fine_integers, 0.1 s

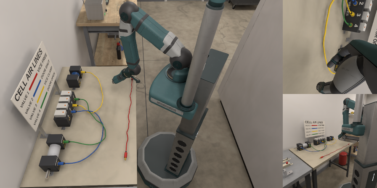R 482 5 116, 50 -54 -68, 54 81 -24, 25, tips 15 19 124, 15 75 125, 6 44 74. Base. Camera -170 784 1107, 33 -57 -75, -86 -52 1
48237,474,11644,5750,23155,-5703,2495,1473,1940,12394,1532,7498,12527,596,4371,7443,0,0,0

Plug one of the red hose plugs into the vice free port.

47337,-4036,11046,7655,22486,-5691,2494,1483,1917,12395,1448,7506,12522,590,4373,7455,-5,0,1
